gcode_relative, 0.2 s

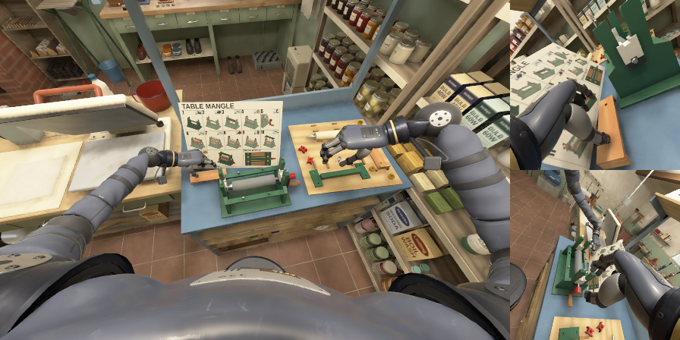R 429 -207 312, 2 26 -97, 8 96 26, 40, tips 15 19 124, 24 75 125, 6 75 125, -10 40 66, -21 39 60. L 517 237 73, 10 -33 -94, -38 86 -34, 56, tips 14 5 123, 15 -88 126, 6 -43 74, -10 -40 66, -21 -39 60. Base. Camera 119 4 746, 52 3 -85, 6 -100 0

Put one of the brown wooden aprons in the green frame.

T1 G91 G1 X0.0 Y0.0 Z0.0 A0.0 B0.0 C0.0 S40.2
T2 G91 G1 X-0.2 Y5.7 Z0.2 A1.7 B3.3 C12.5 S51.6
T2 M100 (thumb) 0.7 -3.9 1.3
